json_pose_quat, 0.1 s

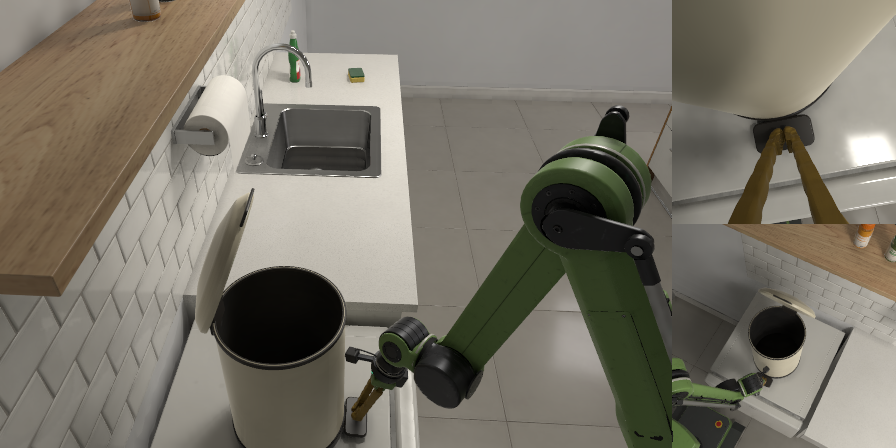R 526 -301 33, 32 0 -95, 0 -100 0, 0. Camera 536 371 1097, 5 -78 -63, -100 -6 0
{"arm": {"position": [0.526, -0.301, 0.033], "rotation": [0.000, -0.987, -0.001, -0.160], "gripper": 0.000}}

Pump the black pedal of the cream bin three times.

{"arm": {"position": [0.524, -0.302, 0.036], "rotation": [0.000, -0.988, -0.001, -0.157]}}
